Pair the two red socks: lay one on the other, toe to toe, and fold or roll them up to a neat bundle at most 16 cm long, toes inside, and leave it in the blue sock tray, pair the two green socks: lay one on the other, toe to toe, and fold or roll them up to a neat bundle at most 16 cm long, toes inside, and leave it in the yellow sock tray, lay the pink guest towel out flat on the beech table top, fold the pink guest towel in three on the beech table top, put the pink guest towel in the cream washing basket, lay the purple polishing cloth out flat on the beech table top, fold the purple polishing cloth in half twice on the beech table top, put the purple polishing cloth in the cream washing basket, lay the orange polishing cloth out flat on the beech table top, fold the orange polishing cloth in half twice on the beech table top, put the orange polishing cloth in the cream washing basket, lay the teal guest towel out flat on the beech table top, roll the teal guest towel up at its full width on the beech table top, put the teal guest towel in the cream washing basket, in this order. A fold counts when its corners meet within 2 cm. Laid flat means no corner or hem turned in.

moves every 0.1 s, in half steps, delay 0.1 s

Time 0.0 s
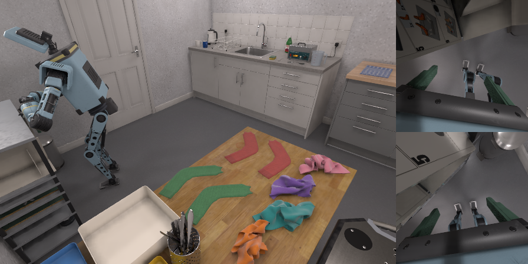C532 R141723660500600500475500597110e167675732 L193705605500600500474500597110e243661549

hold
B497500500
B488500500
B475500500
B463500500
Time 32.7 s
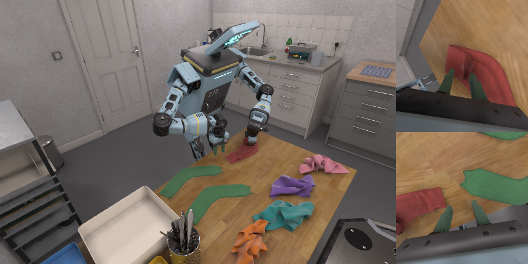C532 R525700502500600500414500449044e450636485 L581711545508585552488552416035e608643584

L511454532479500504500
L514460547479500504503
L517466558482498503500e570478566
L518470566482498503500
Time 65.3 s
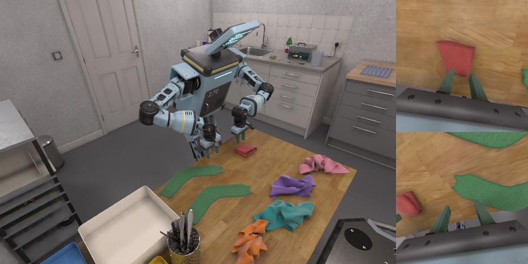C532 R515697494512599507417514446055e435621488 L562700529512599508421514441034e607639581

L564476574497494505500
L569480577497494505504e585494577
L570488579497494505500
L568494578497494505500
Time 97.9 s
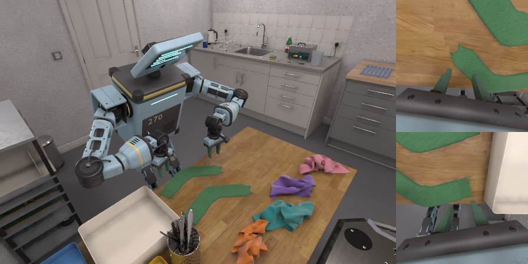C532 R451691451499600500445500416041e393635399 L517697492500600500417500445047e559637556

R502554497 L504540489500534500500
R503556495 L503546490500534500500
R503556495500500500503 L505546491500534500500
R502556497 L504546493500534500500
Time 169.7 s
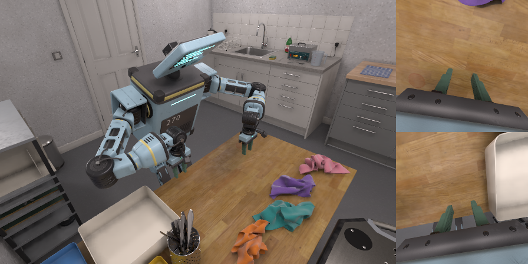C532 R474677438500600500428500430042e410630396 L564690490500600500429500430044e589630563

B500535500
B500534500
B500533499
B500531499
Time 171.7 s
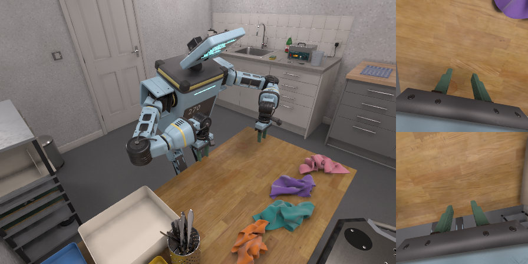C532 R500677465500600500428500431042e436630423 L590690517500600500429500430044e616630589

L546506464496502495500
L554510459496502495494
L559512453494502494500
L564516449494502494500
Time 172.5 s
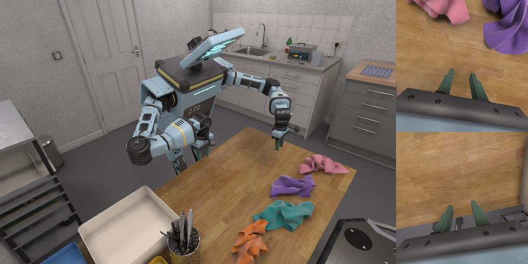C532 R500677465500600500428500431042e436630423 L614695498507600493428500431036e614631578

L574534444494500494500
L568538447494500494497
L561542450494502494500
L557546454494502494500
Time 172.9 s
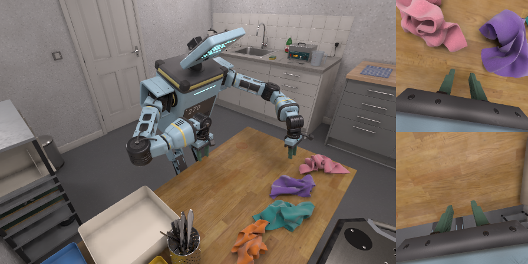C532 R501677465500600500428500431042e436630423 L630702486509599490427500432033e610634566

L548552461494500494500
L539552469494500494497
L526550478494502494500
L515544486494502494500
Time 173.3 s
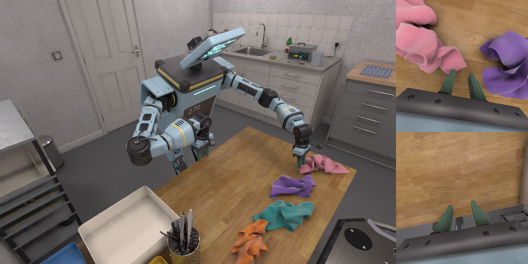C532 R500677465500600500428500431042e436630423 L640712478512598486426499432030e603639554

L507528492
L502510497499500497500
hold
hold
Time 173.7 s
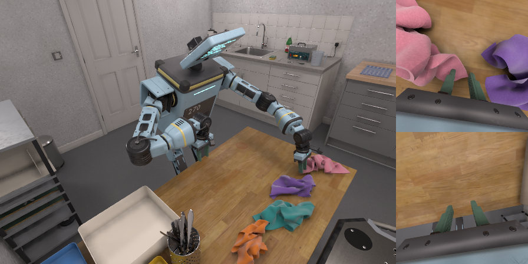C532 R500677465500600500428500431042e436630423 L642718476515598484426500433030e600642550

L501504498
L504510498
L506516497
L508518498
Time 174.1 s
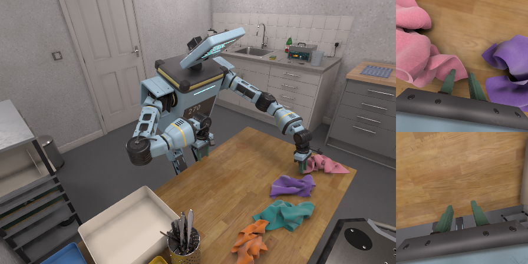C532 R500677465500600500428500431042e436630423 L643719476515598484426500433030e599642549

L505516499
L504512500
L503510502
hold
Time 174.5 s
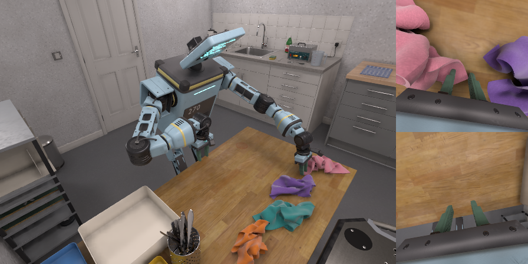C532 R500677465500600500428500431042e436630423 L644722475515598484426500433030e596643545

L502510501500500500490
L502510501500500500490
hold
L499508502499500502504
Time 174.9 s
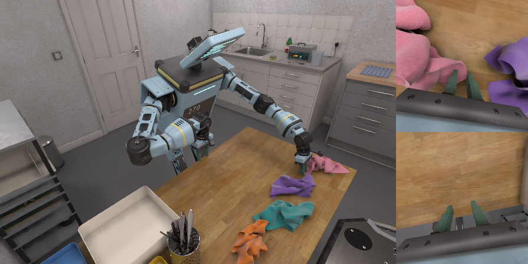C532 R500677465500600500428500431042e436630423 L644722475515597484426501433020e595643544

L500508500499500502497
hold
hold
hold
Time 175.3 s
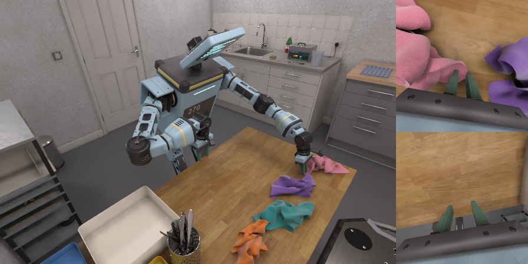C532 R500677465500600500428500431042e436630423 L644722475515598484426500433017e595643544

L497508501500500500491
L497508501500500500491
L497508501499500502504
hold
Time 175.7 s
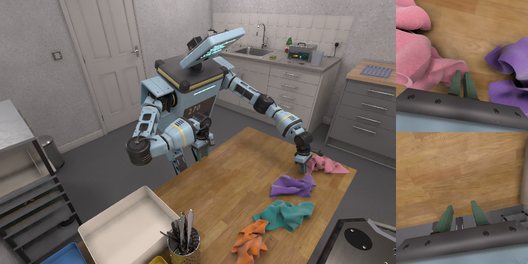C532 R500677465500600500428500431042e436630423 L644722475515597484426500433012e595643545

L499508502500500500494
L499508502500500500494
L499508502499500502505
hold
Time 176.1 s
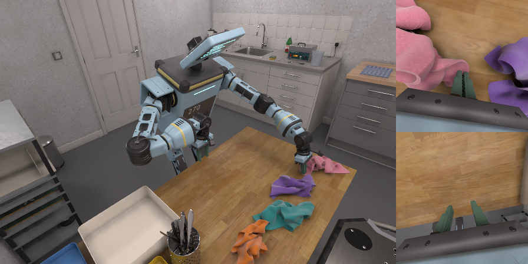C532 R500677465500600500428500431042e436630423 L644722475516597483426500433003e596643545

L497508501500500500495
L499508502
hold
hold
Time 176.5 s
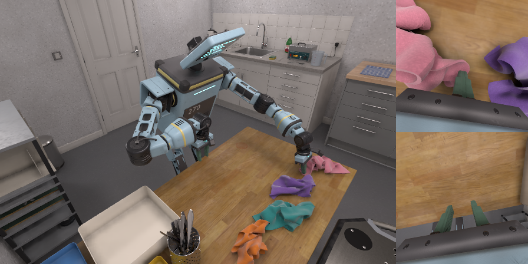C532 R500677465500600500428500431042e436630423 L644722475515597483426500433000e596643545

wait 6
L497494501
L497482501502500501514
L502482501
L503486502500500500520
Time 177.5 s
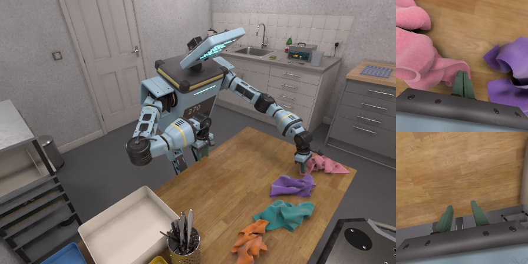C532 R500677465500600500428500431042e436630423 L644721475515597483426500433000e597643547

L501492503
L502494501500500500515e510492506
L501496503
L501496503
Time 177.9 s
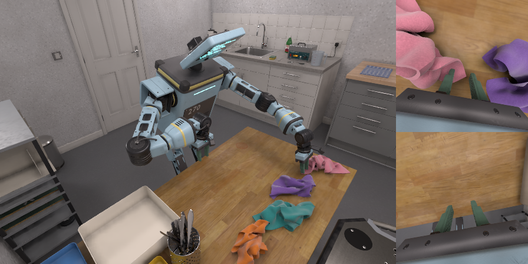C532 R500677465500600500428500431042e436630423 L644718476515597484426500433041e599641548

hold
hold
hold
hold
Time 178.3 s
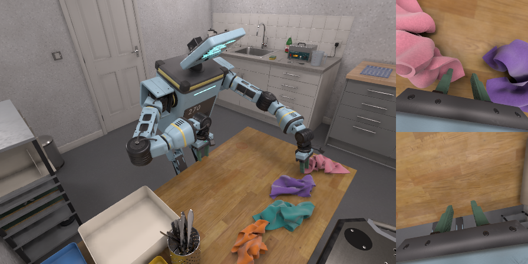C532 R500677465500600500428500431042e436630423 L644717476515597484426500433042e600641549

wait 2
L506498506500500500503
L514498512500500500508
L519498515
L518500513
L511506509
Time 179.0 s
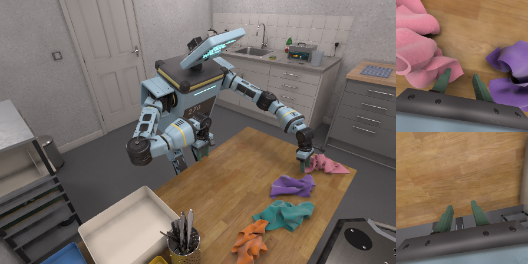C532 R500677465500600500428500431042e436630423 L647717478515597484426500433050e601640550

L502514504
L500520500
L501522498
L500522500
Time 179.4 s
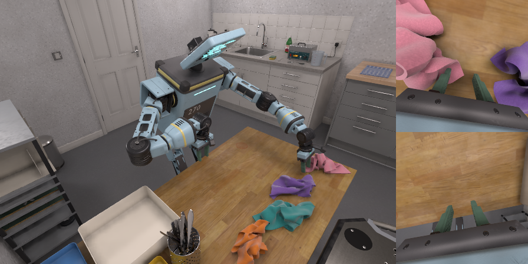C532 R500677465500600500428500431042e436630423 L648719479515598484426500433050e600642549

L500518500
L499514502
L499512502499500502492
hold
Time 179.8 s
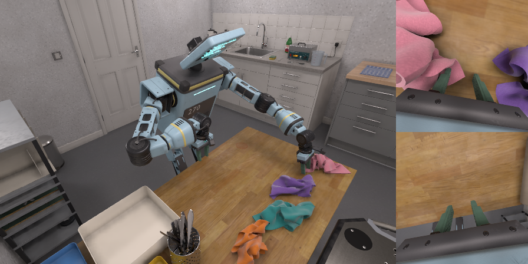C532 R500677465500600500428500431042e436630423 L648721479516597484426501433050e597642546

L501512503499500502488
L499510502
L499510502499500502490
L501510503499500502490
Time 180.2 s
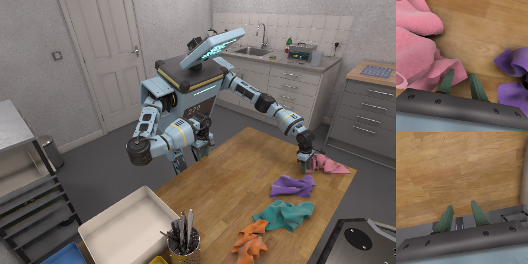C532 R500677465500600500428500431042e436630423 L649722479516597484426501433036e598643547

L501508503499500502493
hold
L501508503499500502490
L501508503
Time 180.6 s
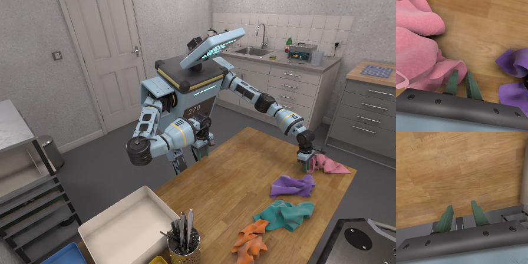C532 R500677465500600500428500431042e436630423 L649722480516597484426501433019e598643547

L501508503499500502495
L502508504
hold
L502508504
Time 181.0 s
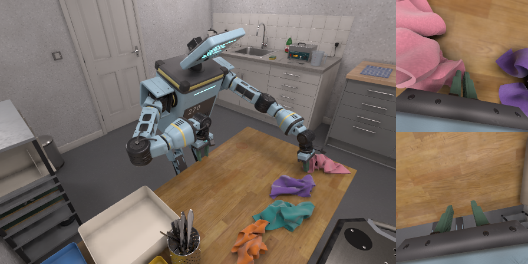C532 R500677465500600500428500431042e436630423 L650722480515597483426500433006e598643547

L503508506
hold
hold
hold
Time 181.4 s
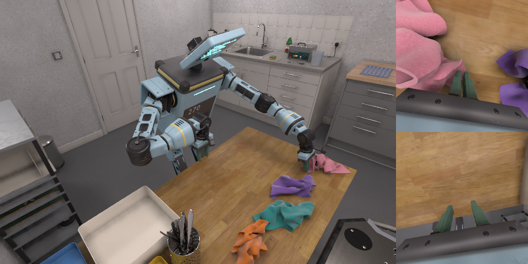C532 R500677465500600500428500431042e436630423 L650722480515597483426500433006e598643547

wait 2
L498496508498502499500
L496484511495504497500
L492470514491504495500
L486460513490502494495e541480570
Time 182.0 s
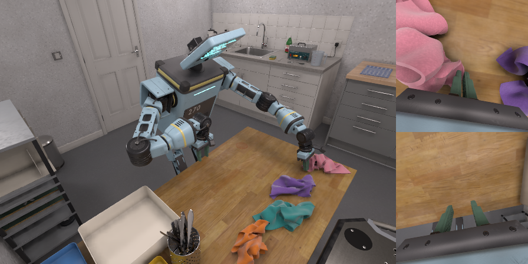C532 R501677465500600500428500431042e436630423 L650721482516597481425500434005e602643554

L483456513490502494500
L483452513491504495500
L479454516491504495500
L478448515491504495500
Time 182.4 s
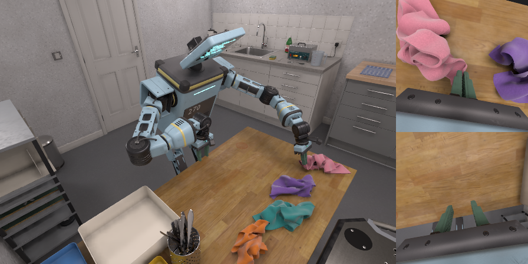C532 R500677465500600500428500431042e436630423 L646711484520594474424499435003e610638568

L477446517491504495500
L477444517490504494500
L474442517490504494500
L473438519491504495500e512472546
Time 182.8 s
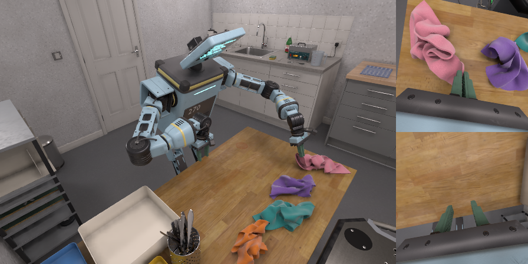C532 R500677465500600500428500431042e436630423 L642699488524591467422498437003e614634580

L473434519491504495500
L470432520491504495500
L467432520491504495500
L467428518491504495500
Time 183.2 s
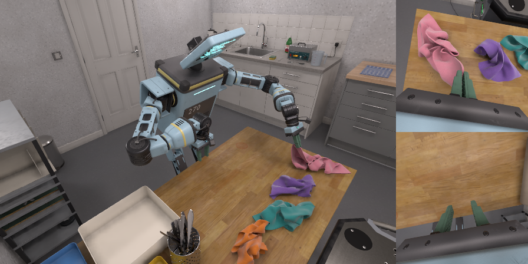C532 R500677465500600500428500431042e436630423 L636686492527588460420497440003e616629590

L467428518491504495500
L465428517491504495500e503470534
L464426518491504495500
L465422517491504495500
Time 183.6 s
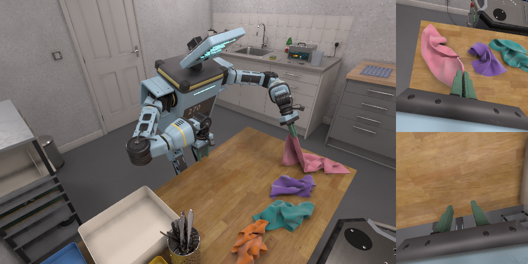C532 R500677465500600500428500431042e436630423 L629672495530584455419497442003e617623598

L464420514491504495500
L462420513490504494500
L462420513490504494500
L462422513491504495500e499470513
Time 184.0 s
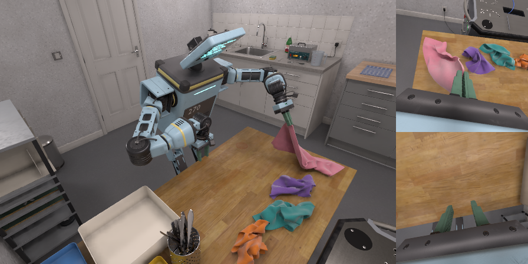C532 R500677465500600500428500431042e436630423 L621655499532579448417497444003e617618603

L464420509491504495500
L465418508491504495500
L465420508491504495500
L465420508490504494500
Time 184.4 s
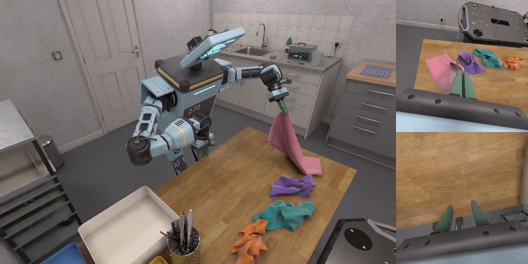C532 R500677465500600500428500431042e436630423 L613635502534573441416496446003e617612605

L465420508491504492500
L466422506492504493500e500464493
L468424503491504495500
L469426501490504494500
